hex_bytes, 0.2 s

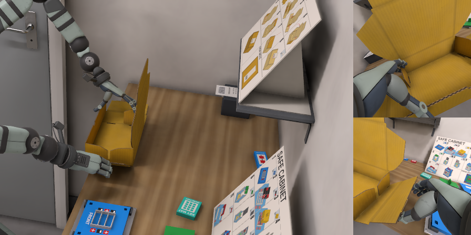R -142 948 1158, 14 79 59, 98 -5 -17, 66, tips 13 0 104, 18 78 105, 3 79 106, -10 79 102. L -115 969 1480, 5 88 -47, -100 5 -1, 81, tips 13 30 90, 18 -108 91, 5 -109 92, -12 -106 92. Base. Camera 1812, 6 54 84, 99 -10 0

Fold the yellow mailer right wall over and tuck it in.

8F07FB7CA8277507D82F88008008008008008008008008008008008007FB7FF7FF800800800013800800800800800800800800800800800800800800800
